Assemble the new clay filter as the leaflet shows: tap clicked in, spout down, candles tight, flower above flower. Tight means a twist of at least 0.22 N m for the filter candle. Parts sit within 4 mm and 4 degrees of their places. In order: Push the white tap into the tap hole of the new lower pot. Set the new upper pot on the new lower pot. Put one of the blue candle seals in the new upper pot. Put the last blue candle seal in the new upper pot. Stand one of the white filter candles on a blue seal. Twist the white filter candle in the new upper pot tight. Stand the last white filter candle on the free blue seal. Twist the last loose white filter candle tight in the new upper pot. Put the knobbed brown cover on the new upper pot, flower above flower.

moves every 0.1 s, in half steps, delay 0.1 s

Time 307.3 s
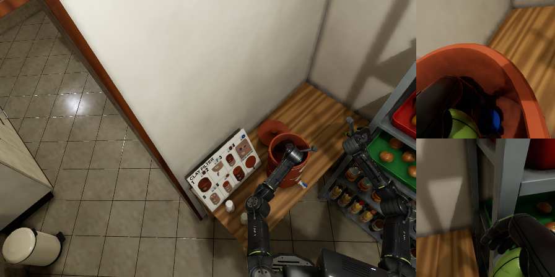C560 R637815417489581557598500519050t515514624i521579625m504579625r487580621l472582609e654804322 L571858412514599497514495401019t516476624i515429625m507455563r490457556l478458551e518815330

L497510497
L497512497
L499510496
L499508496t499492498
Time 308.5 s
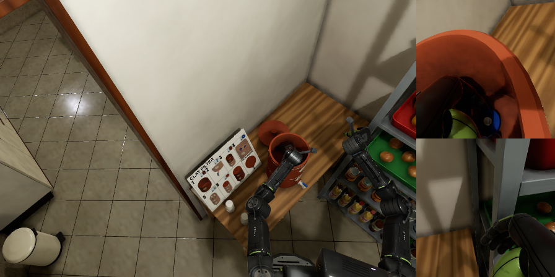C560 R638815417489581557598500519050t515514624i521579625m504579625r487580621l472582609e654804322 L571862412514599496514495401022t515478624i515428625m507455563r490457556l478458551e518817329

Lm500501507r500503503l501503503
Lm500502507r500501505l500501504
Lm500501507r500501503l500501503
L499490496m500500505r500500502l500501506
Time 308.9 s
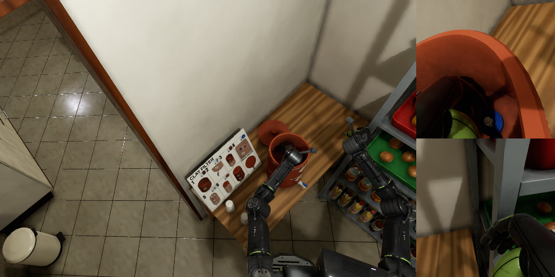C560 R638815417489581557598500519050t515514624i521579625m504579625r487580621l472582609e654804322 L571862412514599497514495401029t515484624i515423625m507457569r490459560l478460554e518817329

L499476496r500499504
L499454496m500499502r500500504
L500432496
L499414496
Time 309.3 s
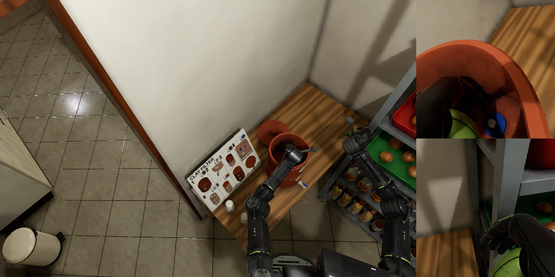C560 R637815417489581557598500519050t515514624i521579625m504579625r487580621l472582609e654804322 L571855412514599497514495401029t515484624i515423625m507456574r490459564l478461559e517813331

L499398498r500501501
L499394498r500501501e508440514
L500392496r500501501e510434513
L497402497l501500500
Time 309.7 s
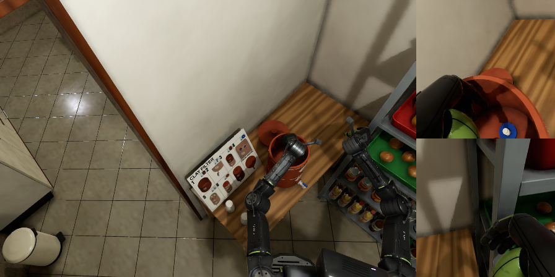C560 R638815417489581557598500519050t515514624i521579625m504579625r487580621l472582609e654804322 L571834412514599497514495401030t515484624i515423625m507456574r490460565l478461559e518801333

L499420496
L499448496
L499476496
L497494499
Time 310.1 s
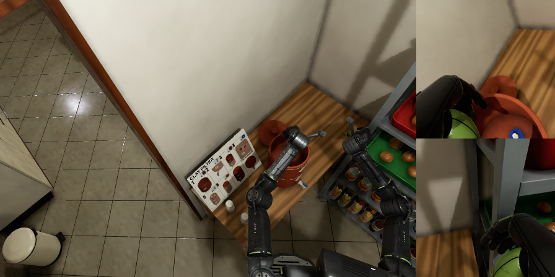C560 R638815417489581557598500519050t515514624i521579625m504579625r487580621l472582609e654804322 L571819412514599497514495401030t515484624i515423625m507456574r490460566l479461559e519795334

hold
hold
B500500503
B501498511
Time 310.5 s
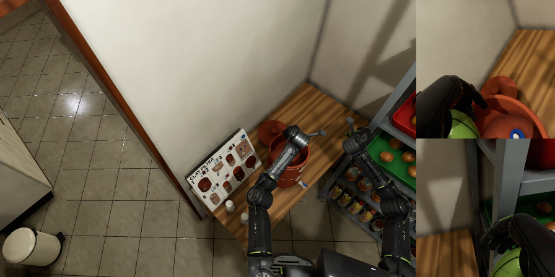C560 R637815417489581557598500519050t515514624i521579625m504579625r487580621l472582609e653804323 L571819412514599496514494401030t515484624i515423625m507456574r490460566l479461559e519794334

B502496522
B503494533
B504493543
B505491553
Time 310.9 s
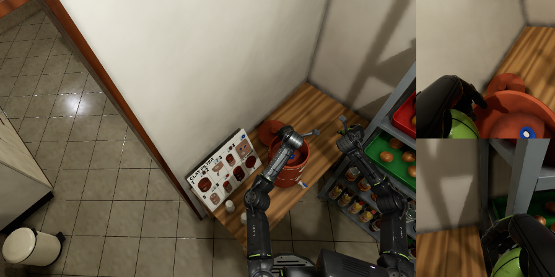C560 R626815423484581556596500527050t515514624i521579625m504579625r487580621l472582609e648804331 L560819413514599498522495403030t515484624i515423625m507456574r490460566l479461559e513794330

B506489561
B507488567
B507488572
B508487575
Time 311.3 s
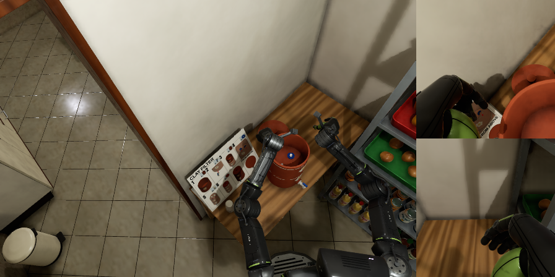C560 R595815433474581552589500545050t515514624i521579625m504579625r487580621l472582609e633804348 L532819411514599500540495409030t515484624i515423625m507456574r490460566l479461559e502794320

B508487576
B508487577
B507487575
B507488570
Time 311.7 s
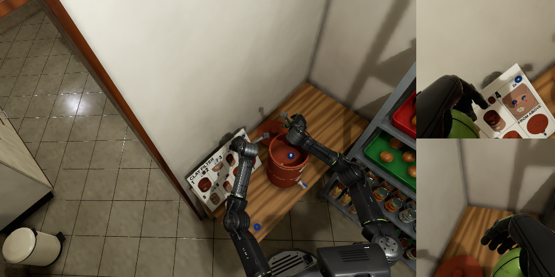C560 R555815437462581544577500564050t515514624i521579625m504579625r487580621l472582609e613804364 L500819401514599504560495420030t515484624i515423625m507456574r490460566l479461559e491795305

B507489565
B506490558
B504491549
B504493540
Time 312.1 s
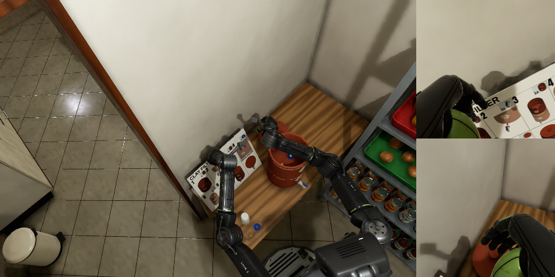C560 R526815434455581537564500577050t515514624i521579625m504579625r487580621l472582609e598804371 L478819389513599506573495432030t515484624i515423625m507456574r490460566l479461559e487795295

B503495531
B502497519
hold
hold
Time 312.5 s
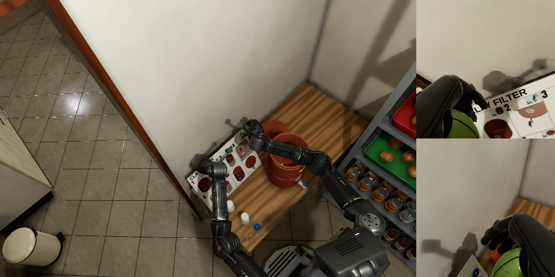C560 R510815430452581533557500582050t515514624i521579625m504579625r487580621l472582609e588804374 L466819380512599507579495439030t515484624i515423625m507456574r490460566l479461559e484795288

hold
hold
hold
hold
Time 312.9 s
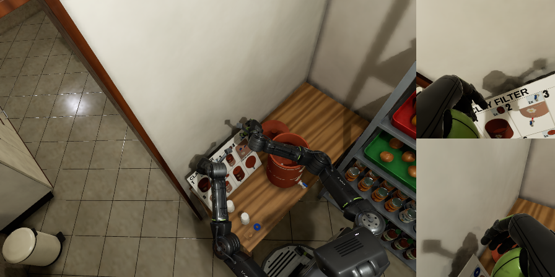C560 R510815430452581533557500582050t515514624i521579625m504579625r487580621l472582609e588804374 L466819380512599507579495439030t515484624i515423625m507456574r490460566l479461559e484795288

hold
R505506474499494497500
R507518449501488494500
R510530426499484491500
R512536411498480488500
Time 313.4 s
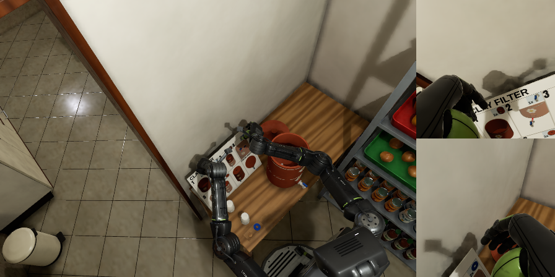C560 R511818423453583530552499586050t515514624i521579625m504579625r487580621l472582609e592809374 L466819380512599507579495439030t515484624i515423625m507456574r490460566l479461559e484794288

R510540406498476488500
R509542404498476488500e520528498
R510542404499478487500
R512544405499476487500
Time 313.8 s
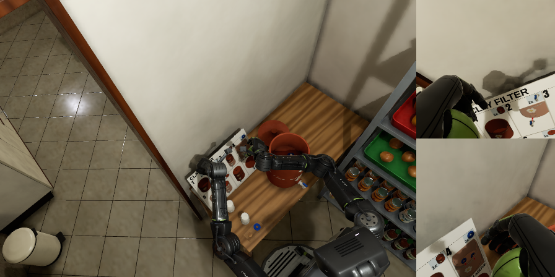C560 R513827403455587522536495593050t515514624i521579625m504579625r487580621l472582609e597816374 L466819380512599507579495439030t515484624i515423625m507456574r490460566l479461559e484794288

R511548407497476488500
R512550411497478488500
R509552413498476488500e505526489
R509556413499476487500e504522491
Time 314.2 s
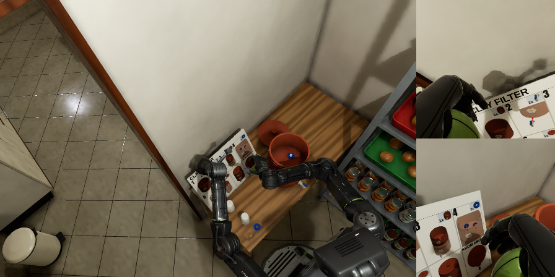C560 R515837385460591514521494598050t515514624i521579625m504579625r487580621l472582609e599821372 L466819380512599507579495439030t515484624i515423625m507456574r490460566l479461559e484794288

R510558415499476487500
R509558417498476488500
R509560419498478488500
R509564419498478488500
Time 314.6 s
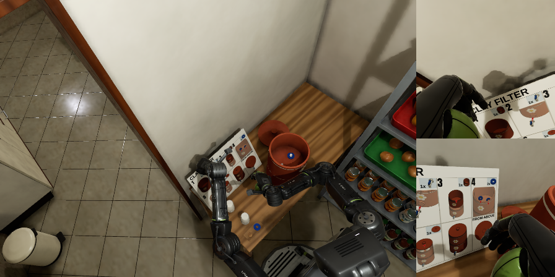C560 R518852364468594506500494600050t515514624i521579625m504579625r487580621l472582609e599829368 L466819380512599507579495439030t515484624i515423625m507456574r490460566l479461559e484794288

R510566421498476488500
R511568422498476488500e495526481
R510568426499478487500e493524482
R508568425498478488500e491526476
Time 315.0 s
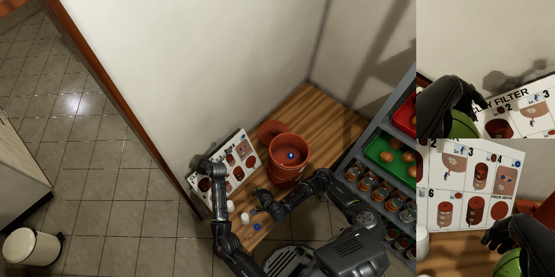C560 R519865349475597501485495599050t515514624i521579625m504579625r487580621l472582609e599834365 L466819380512599507579495439030t515484624i515423625m507456574r490460566l479461559e484794288

R506570424498478488500
R507570427498478488500
R505562443499484491500
R501550461498490495500
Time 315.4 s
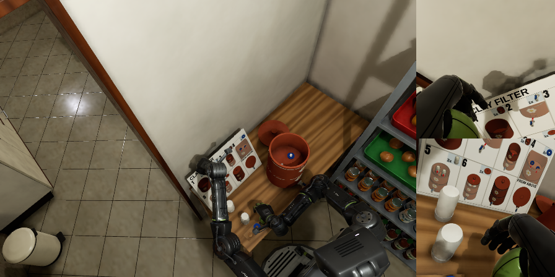C560 R521883331485599496466498594050t515514624i521579625m504579625r487580621l472582609e596842357 L466819380512599507579495439030t515484624i515423625m507456574r490460566l479461559e485794288

R500536480499494497500
R499524493
R501512498e499498502
hold
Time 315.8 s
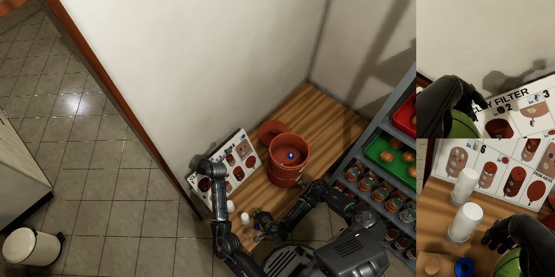C560 R521890328487599495463499593050t515514624i521579625m504579625r487580621l472582609e596844355 L466819380512599507579495439030t515484624i515423625m507456574r490460566l479461559e485794288

hold
hold
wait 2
R500498500
hold
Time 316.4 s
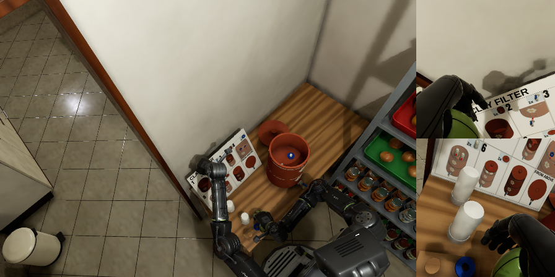C560 R521891328487599495463500593050t515514624i521579625m504579625r487580621l472582609e596844355 L466819380512599507579495439030t515484624i515423625m507456574r490460566l479461559e485794288

hold
R501498498
hold
Ri500501500
Rt500497501i499505501m500495498r500499500
Rt499489501i497513501m501479488r500487496l501493500
Rt500481500i496519500m502467468r501469480l504472492
Rt500478498i495518498m502471460r503462456l507458471
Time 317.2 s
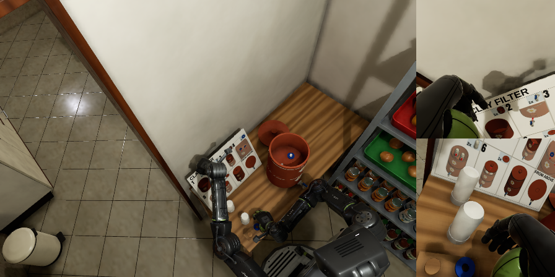C560 R521891328487599495463499593054t515508625i520588626m504566618r487572619l473578609e596844355 L466819380512599507579495439030t515484624i515423625m507456574r490460566l479461559e485794288

Rt500483498i496514498m502485466r503475452l505466456
Ri498508498m501498482r502491470l502485461
Rm500499491l500498481
Rm500500495r500500498
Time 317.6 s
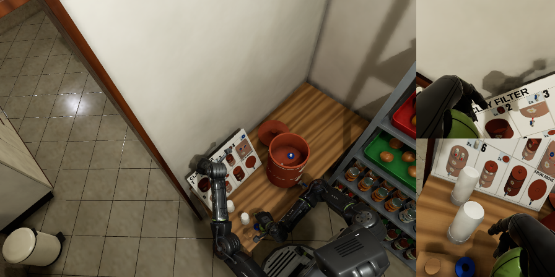C560 R521891328487599495463499593072t515488623i515605624m506544578r490540570l478538564e596844355 L466819380512599507579495439030t515484624i515423625m507456574r490460566l479461559e485794288

Rr500500496l501501497
hold
Rl501500498
Rl500500499
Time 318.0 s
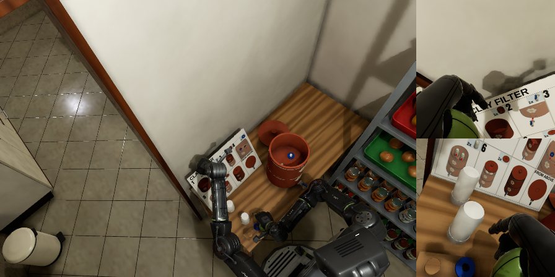C560 R521891328487599495463500593072t515488623i515606624m506544575r490540567l479539561e596844355 L466819380512599507579495439030t515484624i515423625m507456574r490460566l479461559e485794288

hold
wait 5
R499516497t501504501i500496501
R496532498t500517502i499482502
R496544498
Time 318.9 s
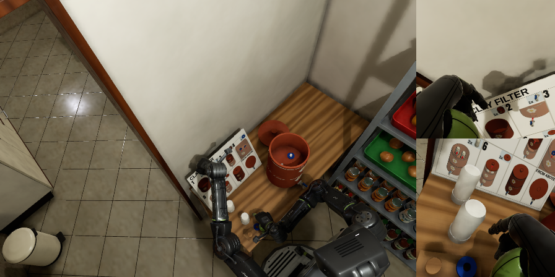C560 R520895328487599495463500593064t515493624i515600625m506544574r490540566l479539560e596845354 L466819380512599507579495439030t515484624i515423625m507456574r490460566l479461559e485794288

R494546498500498500500t500514500i500486500
R497540497t500510500i500490500
R497528497t500505500i500495500
R500518496t500503500i500498500e495502496
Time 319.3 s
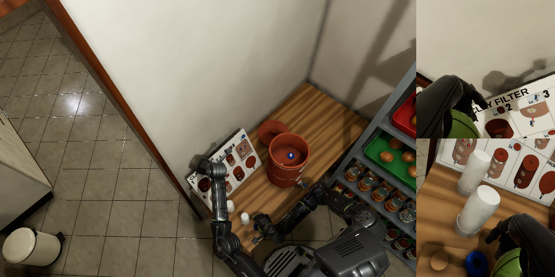C560 R519903327487599495462500593040t515509625i515583625m506544574r490540566l479539560e597847352 L466819380512599507579495439030t515484624i515423625m507456574r490460566l479461559e485794288

R500514496t500510499i501491499m500500498r500501498l500500499
Rt500503500i500498500m500500499r500501500l500501500
Rt500510499i501489499m500500499r500500499l500500499
Rt500498500i500504500m500500501r500500501l500500501
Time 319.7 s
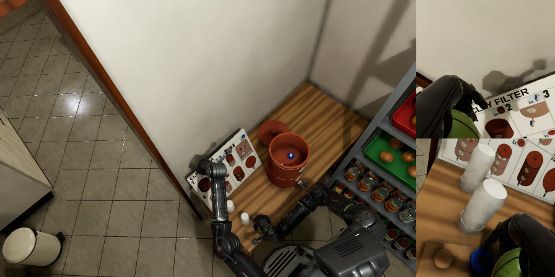C560 R519906327487599495462500593032t515514624i515578625m506544573r490540566l479539559e596848351 L466819380512599507579495439030t515484624i515423625m507456574r490460566l479461559e485794288

R502498501
hold
hold
R503500499
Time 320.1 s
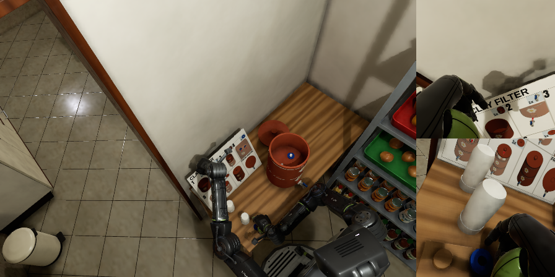C560 R519906327487599495462500593034t515513624i515581625m506544574r490540566l479539560e596848351 L466819380512599507579495439030t515484624i515423625m507456574r490460566l479461559e485794288

R504500502
hold
hold
Rt500506500i500495500
hold
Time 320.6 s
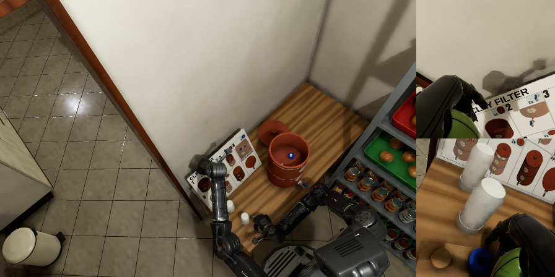C560 R519906328487599495462500593035t515513624i515581625m506544574r490540566l479539560e597848352 L466819380512599507579495439030t515484624i515423625m507456574r490460566l479461559e485794288

Ri500495500
Rt500504500i500495500
Rt500503500
Rt500503500i500496500
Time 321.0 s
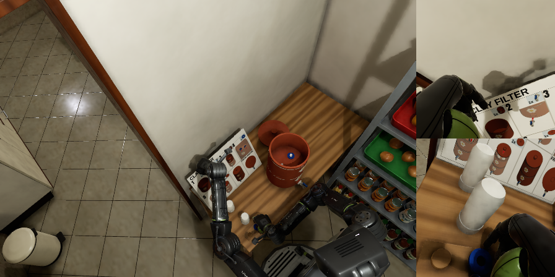C560 R519906328487599495462500593025t515519624i515575625m506544574r490540566l479539560e597848352 L466819380512599507579495439030t515484624i515423625m507456574r490460566l479461559e485794288

Rt500503500i500496500
Rt500504500
Ri500497500
Rt500501500i500499500l500500499
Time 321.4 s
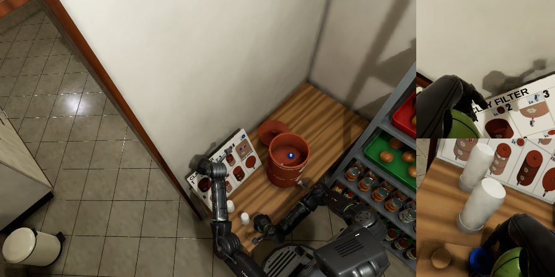C560 R519906328487599495462500593021t515522624i515572625m506544574r490540566l478539560e597848352 L466819380512599507579495439030t515484624i515423625m507456574r490460566l479461559e485794288

Rt500505499i500495499m500500498r500500498l500500498
Rt501507499i501492499m500500497r500500497l501500497
Rm500500497
R503492499t500508499i501492499m500500497r500500497l501501497
R503486499t500509498i501492498m500500497r500500497
R504474500i500491498m500500497l500500498
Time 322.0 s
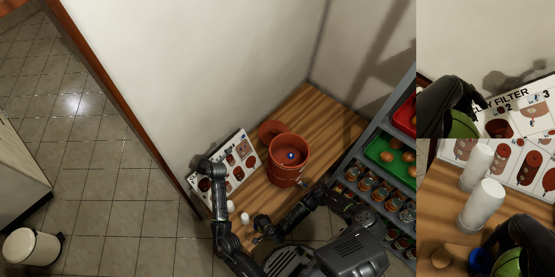C560 R520905328487599495462500593019t515523624i516570625m506544570r490540563l479540556e597847352 L466819380512599507579495439030t515484624i515423625m507456574r490460566l479461559e485794288

R506464501m500500497r500500497l500500498
R506460501
R504462502m500500497r500500497l500501498e494486513
R502476501
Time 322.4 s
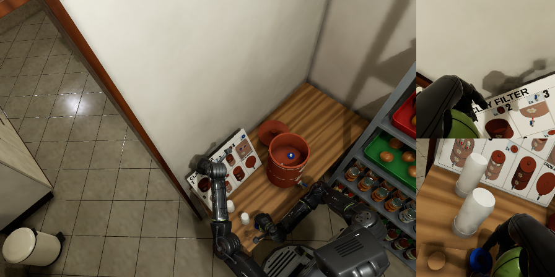C560 R521899328487599495462500593019t515523624i515570625m506544567r491540560l479540554e597846354 L466819380512599507579495439030t515484624i515423625m507456574r490460566l479461559e485794288

Rm500500497r499501498l500501498
hold
hold
R506474507500496500500m500501499r500501499l500501499
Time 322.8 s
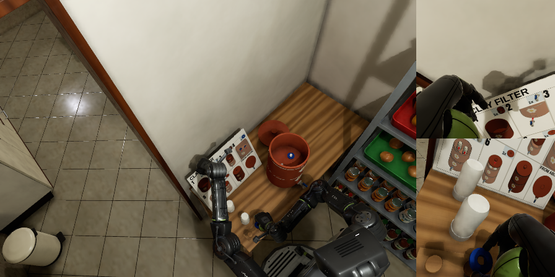C560 R521896328487599495462500593019t515523624i514570625m506544564r490541557l478541552e597845355 L466819380512599507579495439030t515484624i515423625m507456574r490460566l479461559e485794288

R512448518500490500500
R517426531498484499500
R521412537498478499500r500501499e530444556
R522404540500476500500e532436557
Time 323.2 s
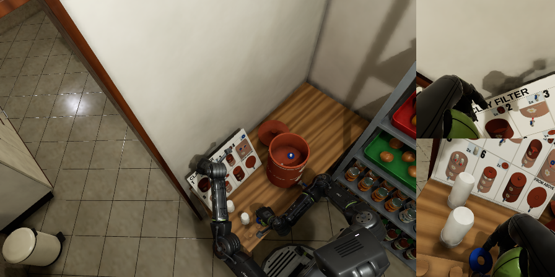C560 R523884333488599493454501589019t515523624i514570625m506545563r490542556l478542551e600840360 L466819380512599507579495439030t515484624i515423625m507456574r490460566l479461559e485794288

R520402539501478498500e533436551
R518402538499478497500e533434545
R518402538499478497500
R518402538498478499500
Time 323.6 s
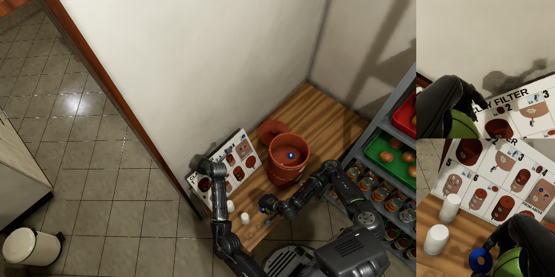C560 R529860343490599491438501578019t515523624i514570625m506545563r490542556l478542551e610823374 L466819380512599507579495439030t515484624i515423625m507456574r490460566l479461559e485794288

R519402536498478499500
R518402538499478497500
R518402540500478500500e543432521
R521406544500478500500
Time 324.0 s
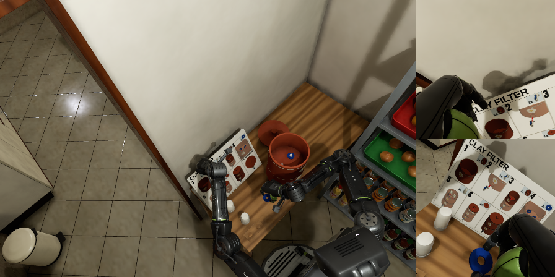C560 R533839352492599489425502567019t515523624i514570625m506545563r490542556l478542551e620808379 L466819380512599507579495439030t515484624i515423625m507456574r490460566l479461559e484795288

R523410547499476497500
R529416554499474497500
R532424562498474499500
R537442572498472499500
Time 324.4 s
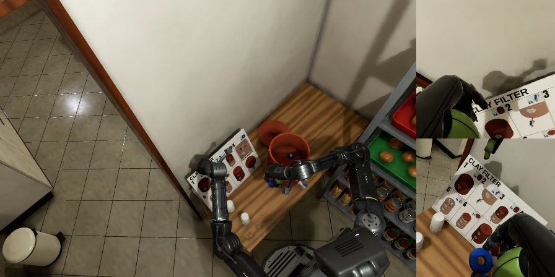C560 R539821364496599487414503551019t515523624i514570625m506545563r490542556l478542551e631798380 L466819380512599507579495439030t515484624i515423625m507456574r490460566l479461559e484795288

R539462582498472499500
R543488588500474500500t499509499i502491499r500501500
R543512588501476498500
R541526587501476498500
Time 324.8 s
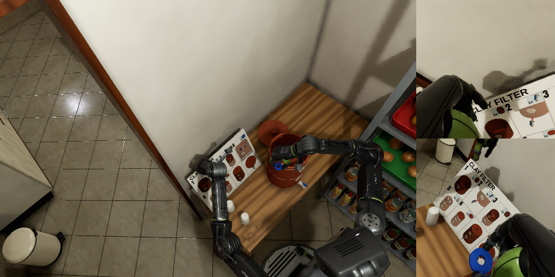C560 R548817381499599485407504535019t514523624i515570625m506545563r490543556l478542551e640797378 L466819380512599507579495439030t515484624i515423625m507456574r490460566l479461559e484795288

R540538580500478500500
R532556562500484500500
R522570540501490498500
R511572520503494499500
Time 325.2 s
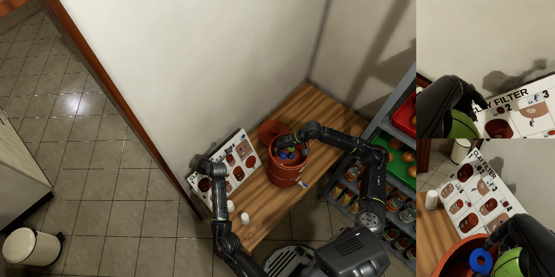C560 R556829398502599484402505521019t513523625i515570626m506545563r490543556l478542551e647801375 L466819381512599507579495439030t515484624i515423625m507456574r490460566l479461559e484795288

R503564503
R500544496t502509498e503508497
R500526496e503500499
Re500500500
